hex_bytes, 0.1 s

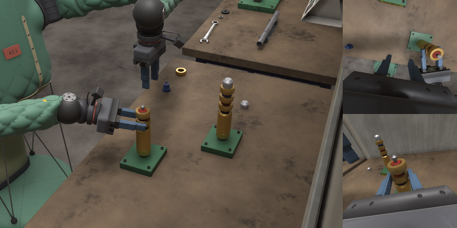R -70 770 1077, 98 18 -2, -2 0 -100, 42. L -50 699 1184, 0 100 0, -43 0 -90, 45. Camera 914, 1 57 82, 100 -2 0

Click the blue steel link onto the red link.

8007FE801801800800B527B86E68847F48117FF9D2
